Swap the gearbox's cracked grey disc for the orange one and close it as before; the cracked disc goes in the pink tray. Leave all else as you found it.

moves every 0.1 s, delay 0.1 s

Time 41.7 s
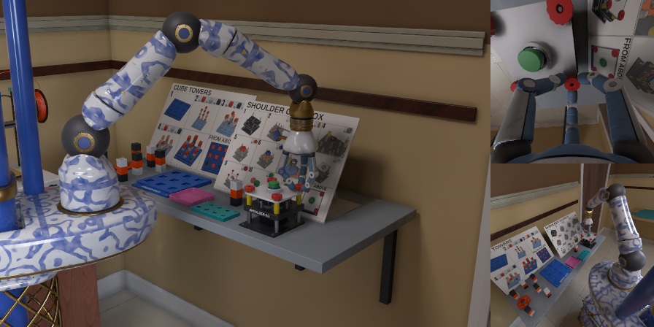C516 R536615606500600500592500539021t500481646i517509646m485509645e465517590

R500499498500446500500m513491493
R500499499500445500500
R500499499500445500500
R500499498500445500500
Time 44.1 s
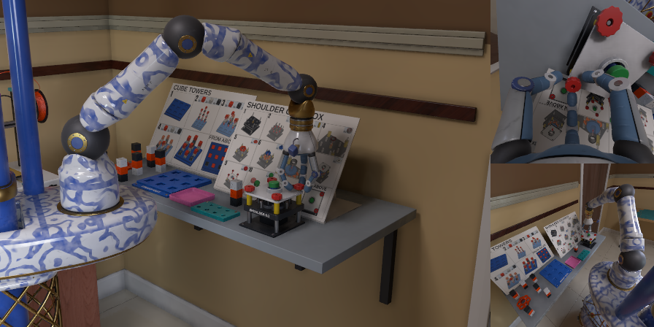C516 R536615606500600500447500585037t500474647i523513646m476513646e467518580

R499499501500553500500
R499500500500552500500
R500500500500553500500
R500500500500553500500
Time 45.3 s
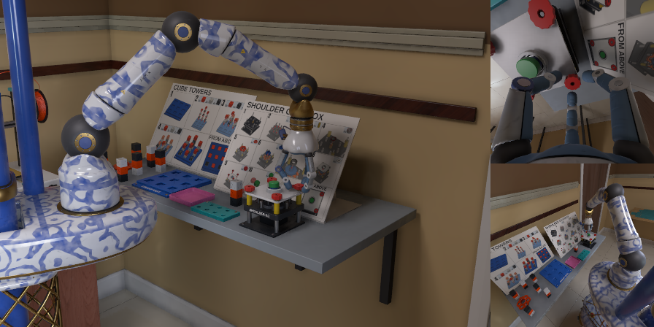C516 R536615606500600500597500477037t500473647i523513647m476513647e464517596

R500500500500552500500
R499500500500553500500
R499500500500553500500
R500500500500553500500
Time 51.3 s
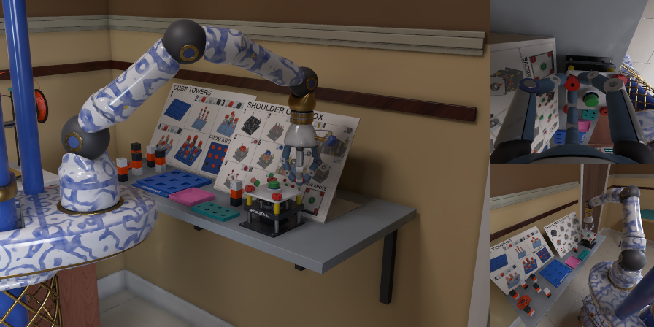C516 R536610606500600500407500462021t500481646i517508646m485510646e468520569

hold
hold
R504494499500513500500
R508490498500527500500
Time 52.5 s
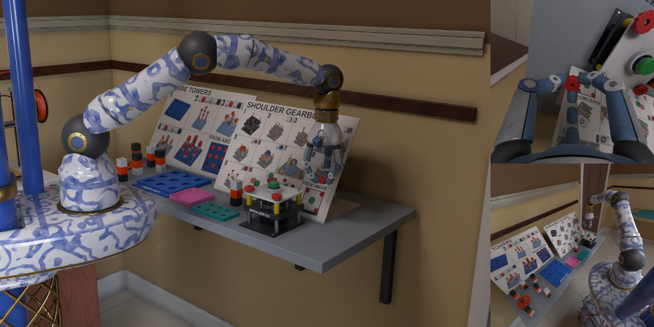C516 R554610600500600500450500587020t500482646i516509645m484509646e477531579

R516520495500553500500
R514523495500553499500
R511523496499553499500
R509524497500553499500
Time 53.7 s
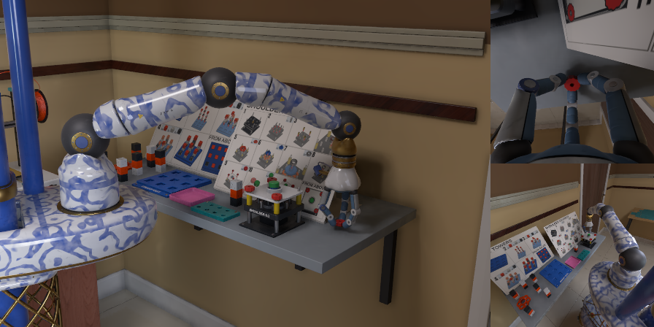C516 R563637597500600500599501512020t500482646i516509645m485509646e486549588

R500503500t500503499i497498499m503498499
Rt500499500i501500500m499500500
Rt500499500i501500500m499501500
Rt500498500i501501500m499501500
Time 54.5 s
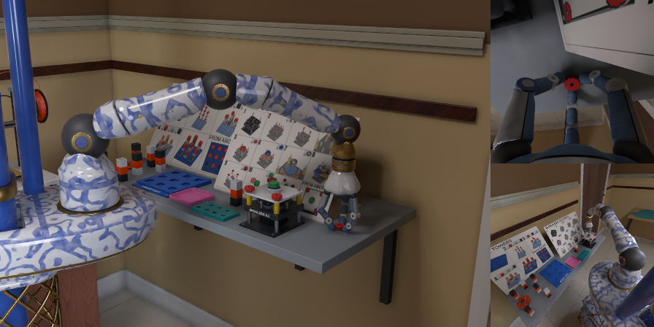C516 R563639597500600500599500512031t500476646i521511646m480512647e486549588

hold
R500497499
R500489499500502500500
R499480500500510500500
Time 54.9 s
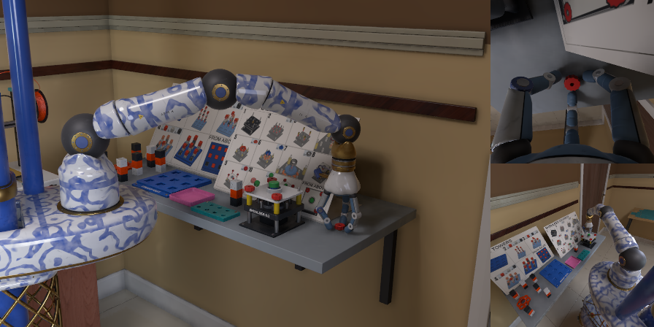C516 R563638596500600500599500512038t500473646i524514647m476514647e486548588

R497474500500527500500
R494472499500542500500
R489472499500548500500i501500500
R485472498500550500500
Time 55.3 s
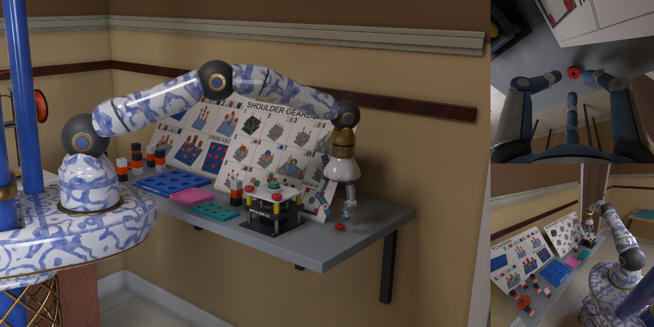C516 R561627596500600500594500467039t500473646i524514647m476514647e482540590

R481473497500552500500
R479476497500552500500
R477478497500552500500
R475480496500552500500
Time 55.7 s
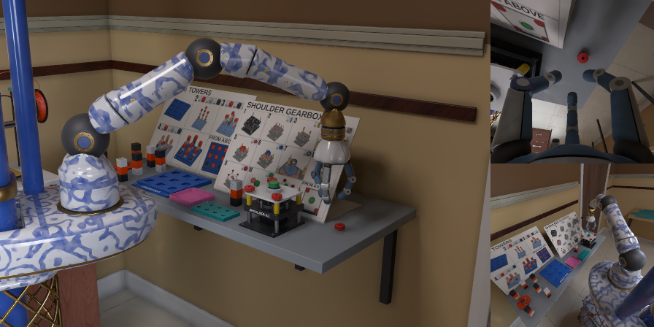C516 R553616595500600500545500411039t500473646i525514647m476514647e474527594

R473482495500551500500
R473484495500551500500
R472487496500551501500
R471489496501552501500e477481506
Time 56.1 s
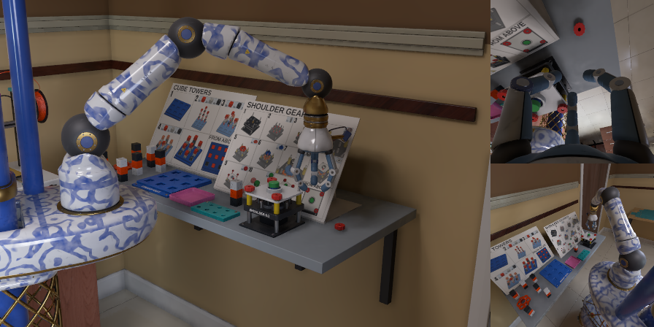C516 R542609593501600500471500404039t500473646i525514647m476514647e463517599

R470492495500552501500
R469495495500551501500
R469501496500551501500
R472507496500549501500
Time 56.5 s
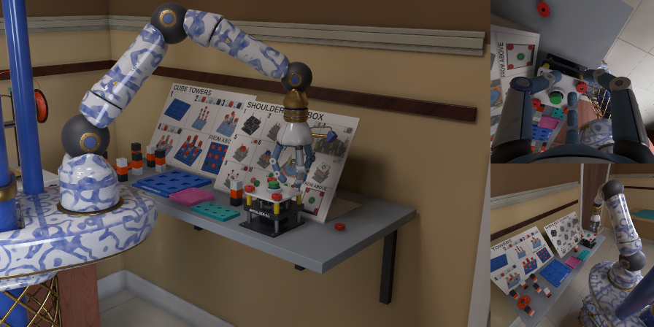C516 R529606590501600500412501452039t500473646i525514647m476514647e453510601

R481514497500544501500
R490518498500533501500i498500500m501499500
R496518499499517501500t500505499i493497498m506496498
R499514499499505500500t500504500i496498500m503498500
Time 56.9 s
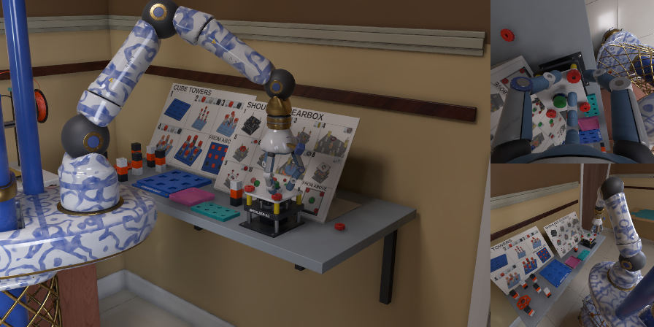C516 R521612589500600500400500507038t500473646i524514647m477514647e452510605

R500509500t500509500i496497500m504498500
R500505500t500504501i497498501m503499501
Rt500504500i496498500m504498500
Rt500503500i495498500m504498500
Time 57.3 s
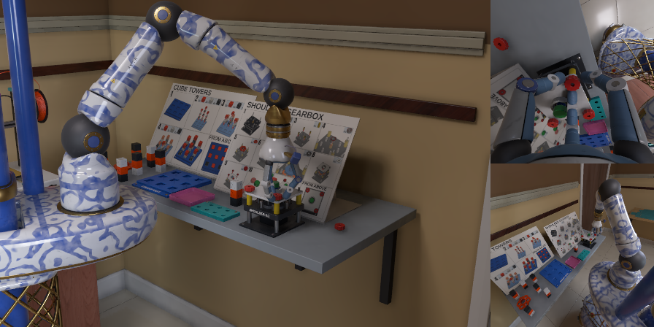C516 R521616589500600500400500508026t500480647i519511647m481511647e453511606

Rt500502499i498499499m502499499
Rt500506498i494496497m506496497
R500500500500492500500t500509496i489494494m510494494
R500499500500471500500t500510496i488493494m512493494
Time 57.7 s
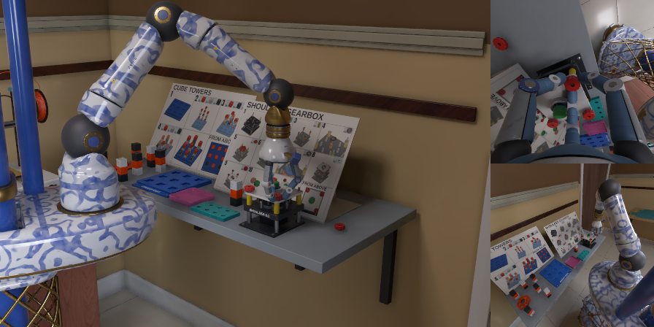C516 R521616589500600500400500504022t500481646i516510646m483510646e453511605

R500499500500453500500
R500499500500446500500t500510495i488491493m513494494
R499499500500445500500t500512494i487490492m515493492
R499499500500445500500
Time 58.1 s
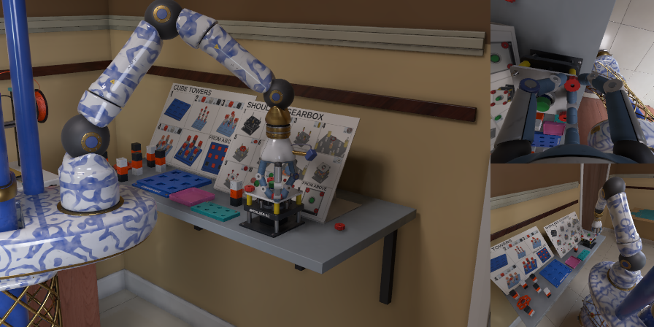C516 R521616589500600500424500435021t500482646i515510646m483509646e453509600

R499499500500444500500m515493492
R500499500500445500500
R500499500500446500500
R500499499500445500500
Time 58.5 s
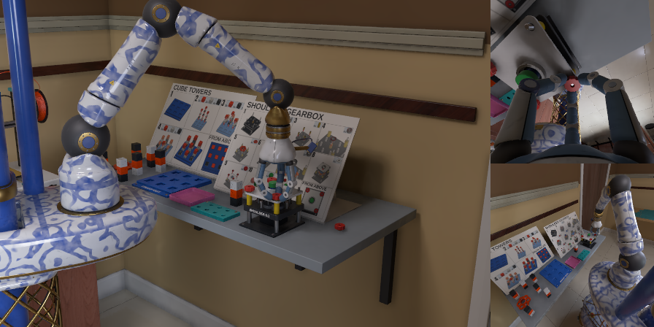C516 R521616589500600500495500400020t500482646i516509646m483509646e453508594

R500499499500444500500
R500499499500445500500
R500499500499445500500
R500499500499445500500
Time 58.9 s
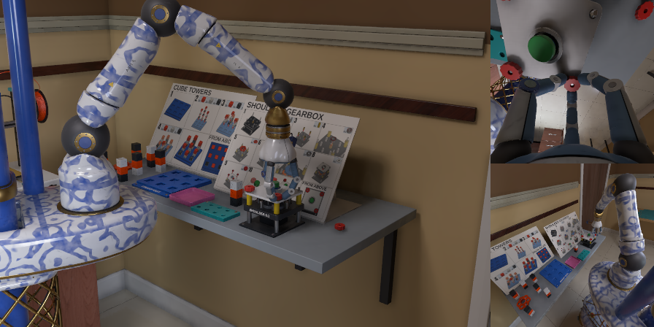C516 R521616589500600500570500429020t500482646i516509646m483509645e453507589

R500499499500445501500
R500499499500445501500
R500499499500446500500i487490492m515494493
R500499500500446500500
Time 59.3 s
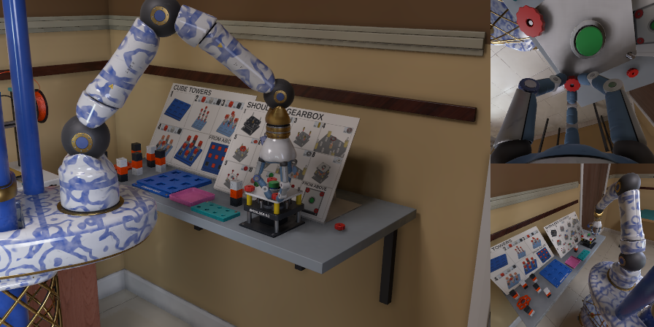C516 R521616589500600500600500502020t500482646i516509646m484509645e454507584

R500499500500445500500
R500499500500445500500
R500499500500445500500
R500499500499445500500
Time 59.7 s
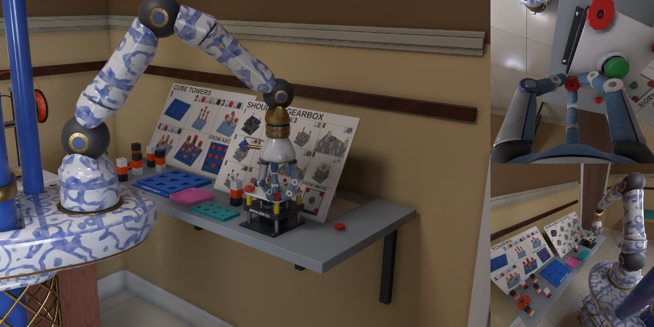C516 R521616589500600500567500574020t500482646i516509646m484509646e454507579

R500499500499444500500
R500499500500445501500
R500499500500445501500
R500499500500445500500
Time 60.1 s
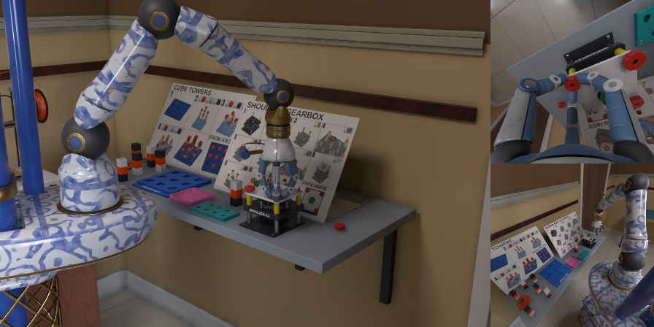C516 R521615589500600500491500600020t500482646i516509646m484510646e455508574

R499499500500445500500
R499499500500445500500
R499499500500445500500
R499499500500445500500
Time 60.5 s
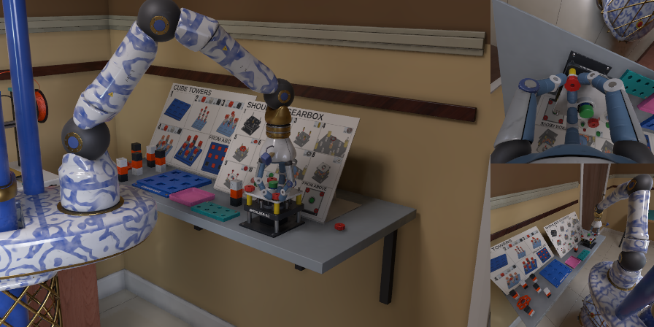C516 R521615589500600500421500561020t500482646i516509646m484509646e455509568

R499499500500445500500
R499499500500445500500
R499499500500452500500t500507497i492494496m509496496
R499499500500468500500t500501499i498499499m501499499e502505487
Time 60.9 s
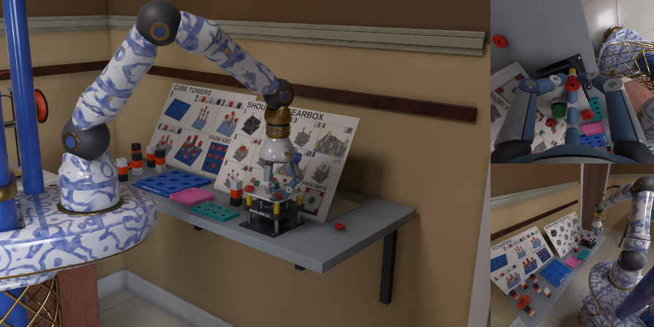C516 R521615589500600500401500488021t500482646i516509646m484509646e456511562

R499500500500492500500t500499500i501500500m499500500e502505488
R500500500500524500500t500499500i501501500m499501500
R500500500500547500500t500499500i502501500m499502500
R500499500500555500500t500498500i502502500m498502500
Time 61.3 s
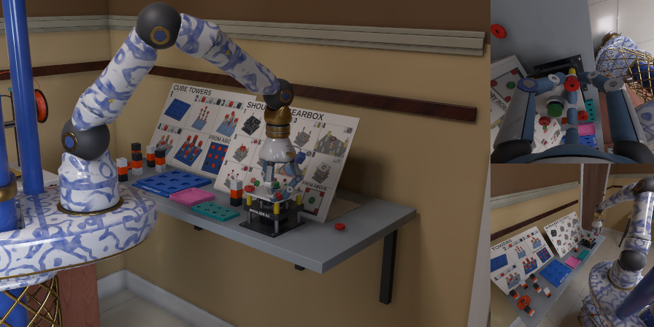C516 R521615589500600500401500512025t500479646i518510646m482511646e456511562

R500499500500556500500t500494500i505504500m495503500
R500499500500556500500
R500500500500555500500
R500500500500555500500
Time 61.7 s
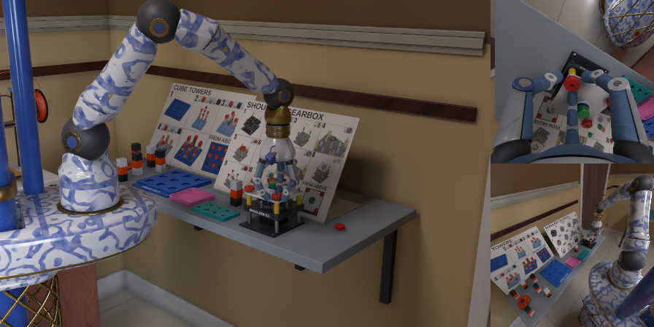C516 R521615589500600500442500582036t500474647i523513646m478513646e455509569

R500499500500556500500
R500499500500556499500
R500500500500555499500
R500500500500555500500
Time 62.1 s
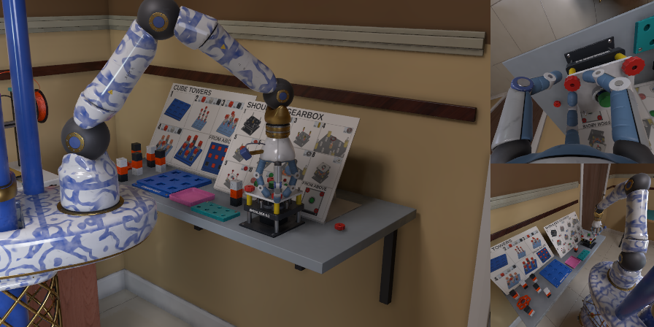C516 R521615589501600500521500598037t500473647i523513646m477514646e454507575

R500500500500556500500
R500499500500556500500
R500499500501556500500
R500500500501555500500
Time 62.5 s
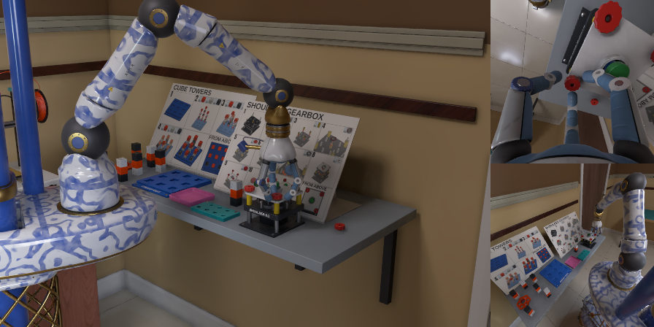C516 R521615589500600500587500550037t500473647i523513646m477514646e454507580

R500500500500555500500
R500500500500556500500
R500500500500555500500
R500500500500556500500e499500508
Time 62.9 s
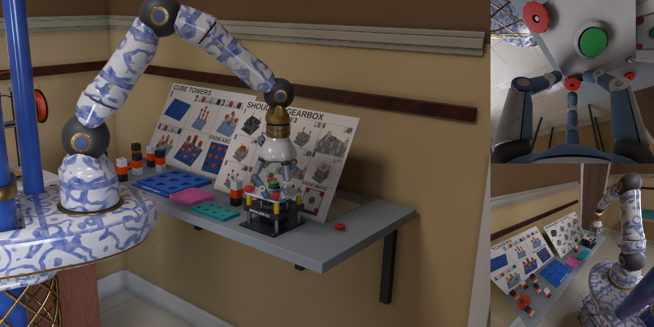C516 R521615589500600500595500470037t500473647i523513646m477514646e454507585

R500499500500555500500
R500499499500556499500
R500500500500556499500
R500500501500555500500
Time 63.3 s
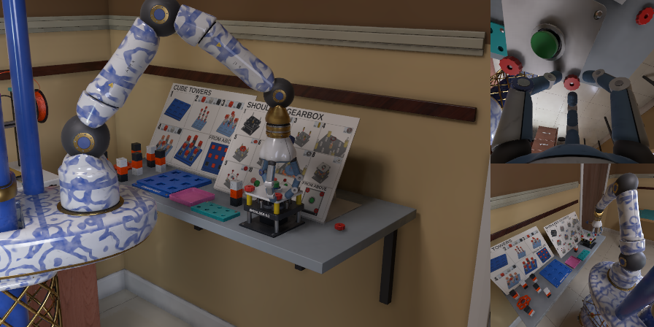C516 R521615589500600500543500410037t500473647i523513646m477514646e453507589

R500500500500555500500
R500500500500556500500
R500500500500556500500
R500500500500555500500
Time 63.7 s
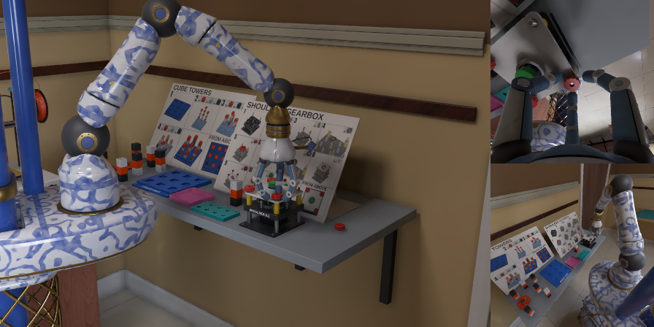C516 R521615589500600500462500407037t500473647i523513646m477514646e453508595

R500500500500555500500t500503500i498499500m502498500
R500500500500555500500t500503499i496498499m503498499
R500499500500556500500t500501500i499500500m500500501
R500500500500556500500t500504500i496498500m503498500
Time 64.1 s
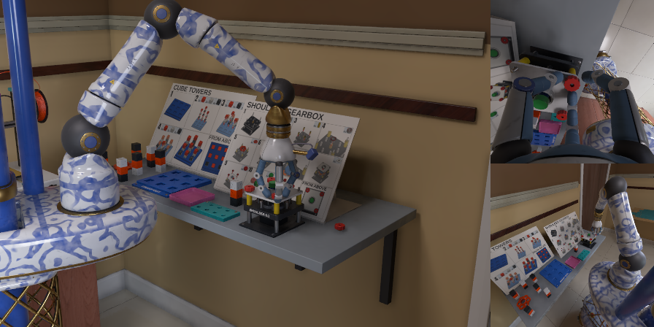C516 R521615589500600500406500466032t500476646i521512646m479512646e453510601

R500500500500547500500m503498501
R500500500500525500500t500504500
R500500500500507500500t500504500i497497500m504498500
Rt500504500i497498500m504498500
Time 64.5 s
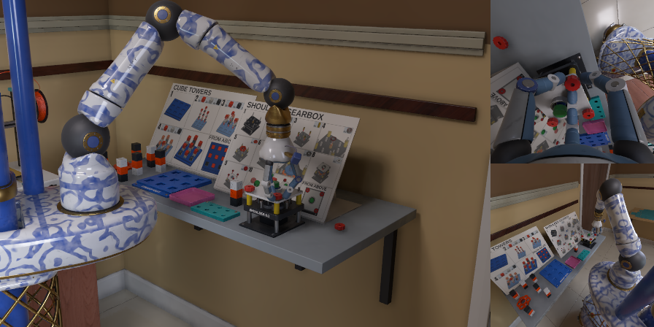C516 R521615589500600500400500508025t500480646i518511646m482511647e453511604

Rt500501499i498499499m503498498
R499500500499491500500t500506497i492495496m509495495
R499500500499471500500t500510495i486492492m514492492
R500499500500453500500t500511495
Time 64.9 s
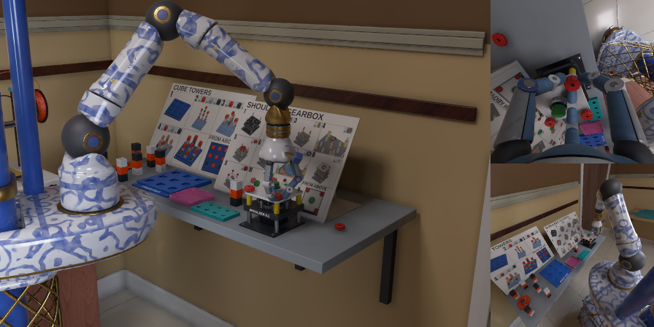C516 R521615589500600499401500489022t500481646i517510646m483509646e453510603

R500499499500446500500t500511495i487492493m514493493
R500499500500445500500t500512495i487491493m515493493
R500499500500445500500t500511495
R500499500500445500500
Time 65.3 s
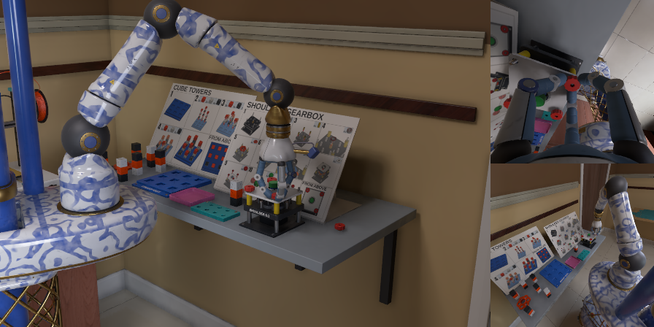C516 R521615589500600500439500421021t500482646i516510646m483509646e453509597

R500499499500445500500
R500499499500445500500
R500499499500445500500
R500499500500445500500
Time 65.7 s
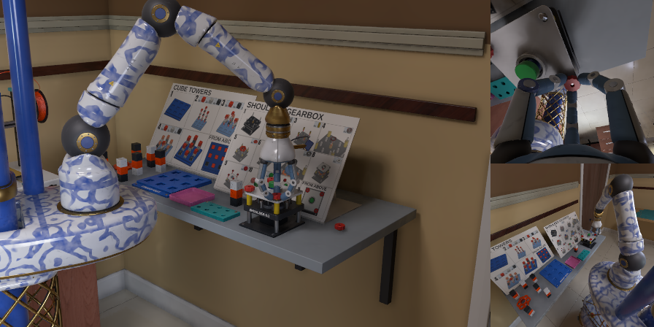C516 R521615589500600500516500401021t500481646i516509646m484509646e453507592

R500499500500445500500
R500499500500445500500
R500499500500445501500
R500499500500445501500
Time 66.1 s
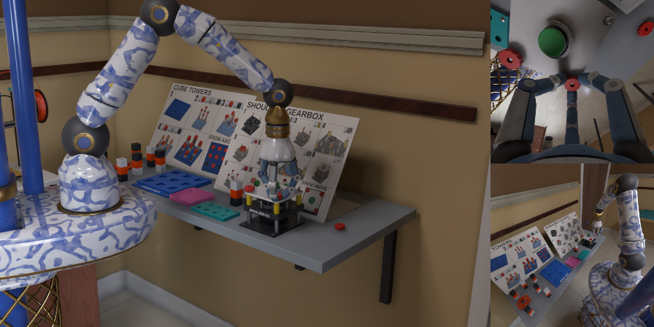C516 R521615589500600500583500445021t500481646i516509646m484509646e453507587

R500499500500445500500
R500499500500445500500
R500499500500446500500
R500499500500445500500
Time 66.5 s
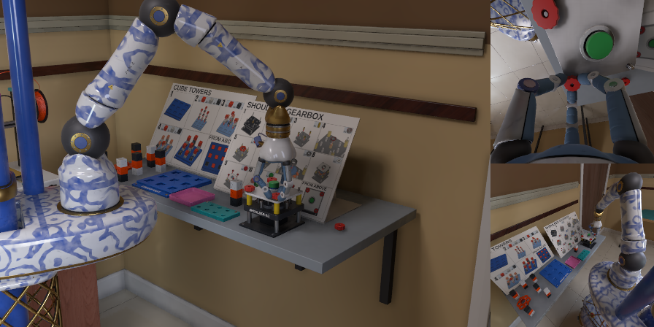C516 R521615589500600500597500522021t500481646i517509646m484509646e454507582

R500499500500445500500
R500499500500445501500
R500499500500445501500
R500499500500445500500
